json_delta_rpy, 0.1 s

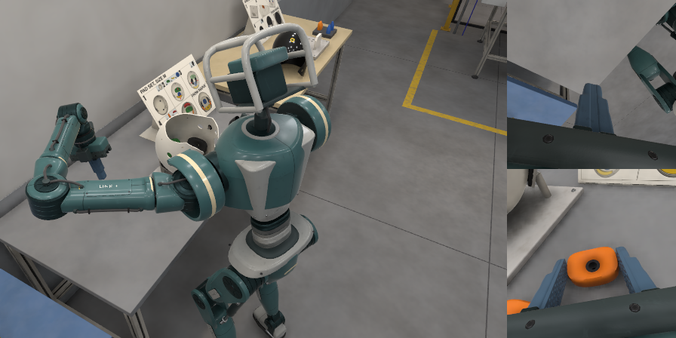R 552 -317 26, 54 70 -47, 79 -61 0, 61. L 390 323 320, -25 -6 -97, -68 -70 22, 0. Base. Camera -532 583 1151, 52 -52 -68, -68 -73 4

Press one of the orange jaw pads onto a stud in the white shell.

{"right": {"position": {"x": 0.0, "y": -0.1, "z": 7.9}, "rotation": {"roll": -0.4, "pitch": 0.2, "yaw": 0.3}, "grip": 0.47}}
